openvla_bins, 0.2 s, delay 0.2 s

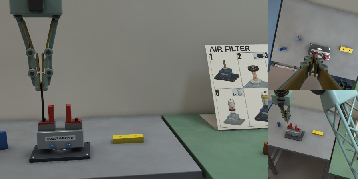R -234 -20 819, 0 98 19, 97 -5 23, 4. Camera 336, 0 -98 -20

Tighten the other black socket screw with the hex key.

128 128 128 128 128 128 0
